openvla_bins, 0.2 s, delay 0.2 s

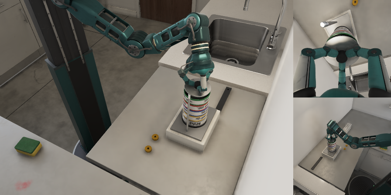R 196 -42 981, 7 70 71, -15 -69 70, 22, tips 0 -20 135, 16 9 136, -17 10 136. Base. Camera 932, -7 -71 -71

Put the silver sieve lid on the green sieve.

128 130 130 128 128 128 13 128 128 128 128 128 127 128 128 128 128 128 128
